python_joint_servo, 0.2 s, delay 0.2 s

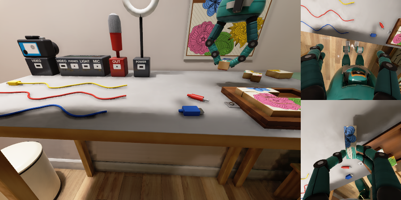R joints 99 73 -59 106 -87 96 6, 510 -232 861, 0 0 -100, -63 -77 0, 20, tips 0 -18 145, 12 19 146, -12 18 146. L joints 129 52 -57 115 -64 105 8, 368 49 1020, 0 0 -100, 0 -100 0, 126, tips 0 75 145, 12 -74 147, -12 -74 147. Torso joints 359. Base. Camera 183 -6 910, 89 -6 -45, -7 -100 0
right.servo_j([1.736, 1.272, -1.026, 1.853, -1.517, 1.669, 0.105])
right.gripper.move(0.020)
right.move_thumb(0.000, -0.018, 0.145)
right.move_index(0.012, 0.019, 0.146)
right.move_middle(-0.012, 0.018, 0.146)
left.servo_j([2.251, 0.907, -0.993, 2.011, -1.114, 1.833, 0.145])
left.gripper.move(0.126)
left.move_thumb(0.000, 0.075, 0.145)
left.move_index(0.012, -0.074, 0.147)
left.move_middle(-0.012, -0.074, 0.147)
torso.move(0.359)
base.move(0.000, 0.000, 0.000)

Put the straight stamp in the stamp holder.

right.servo_j([1.714, 1.314, -1.005, 1.887, -1.508, 1.667, -0.182])
right.gripper.move(0.005)
right.move_thumb(0.000, -0.004, 0.139)
right.move_index(0.012, 0.009, 0.143)
right.move_middle(-0.012, 0.007, 0.142)
